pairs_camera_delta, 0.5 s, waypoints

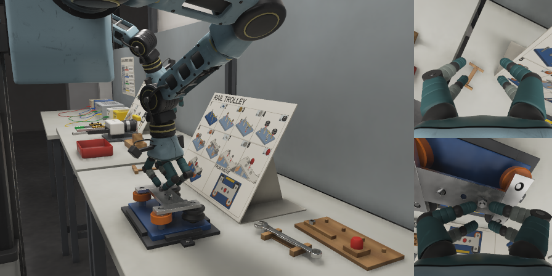R -92 122 884, 7 97 25, -67 -14 73, 16, tips 19 -16 109, 19 16 109, -19 16 109, -19 -16 109. L -125 -109 1229, 30 80 52, 77 12 -63, 56, tips 19 36 131, 19 -36 131, -19 -36 131, -19 36 131. Base. Camera 353, 0 -98 -19

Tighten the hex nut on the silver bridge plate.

R: position x=-1 y=+1 z=-1 rotation rx=+0.0 ry=+0.1 rz=+0.0 grip=-13 thumb thumb_x=+0 thumb_y=+6 thumb_z=+0 index index_x=+0 index_y=-8 index_z=+1 middle middle_x=+0 middle_y=-9 middle_z=+0 ring ring_x=+0 ring_y=+9 ring_z=+0 | L: position x=+0 y=+0 z=+0 thumb thumb_x=+0 thumb_y=+0 thumb_z=+0 index index_x=+0 index_y=+0 index_z=+0 middle middle_x=+0 middle_y=+0 middle_z=+0 ring ring_x=+0 ring_y=+0 ring_z=+0 | base forward=+0 left=+0 turn_left=+0.0
